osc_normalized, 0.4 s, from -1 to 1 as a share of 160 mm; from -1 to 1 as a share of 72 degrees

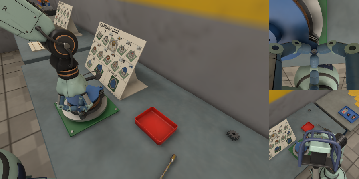R 284 120 84, 0 0 -100, -28 -96 0, 15, tips 0 -15 133, 13 8 133, -13 8 133. Base. Camera 350 -281 465, 28 73 -62, 94 -33 3

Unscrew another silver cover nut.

[0.009, -0.006, 0.003, 0.001, 0.001, 0.056, 0.95, 0.000, 0.031, 0.000, -0.033, -0.018, 0.000, 0.030, -0.020, 0.000, 0.000, 0.000, 0.000]
